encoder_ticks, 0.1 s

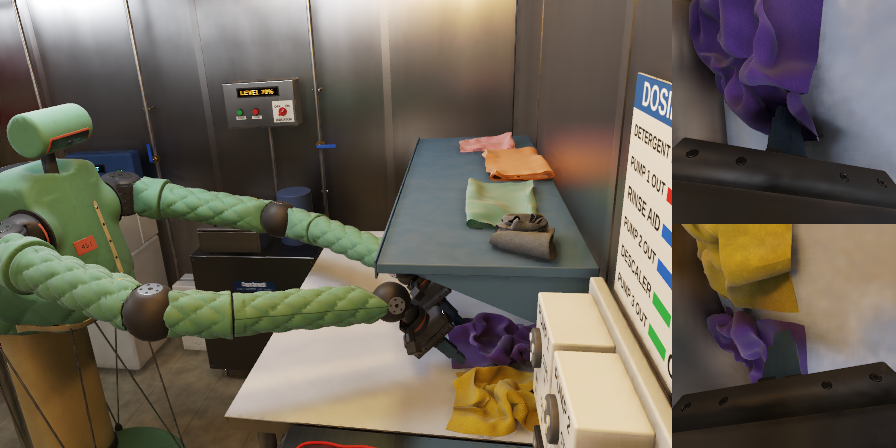R joints 85 18 -91 46 -108 42 -68, 1205 -139 921, 68 17 -71, -69 -17 -70, 0. L joints 80 9 -77 45 51 -51 -55, 1193 18 921, 70 -10 -71, -70 10 -71, 0. Torso joints 625. Base. Camera 1286 -1214 1646, -29 89 -34, 96 28 -8
3015,2255,1015,2576,821,2522,1274,0,2957,2155,1167,2563,2629,1472,1421,0,625,0,0,2048

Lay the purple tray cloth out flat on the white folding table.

3015,2254,1015,2576,820,2521,1275,0,2956,2154,1167,2563,2629,1473,1422,0,625,0,0,2048
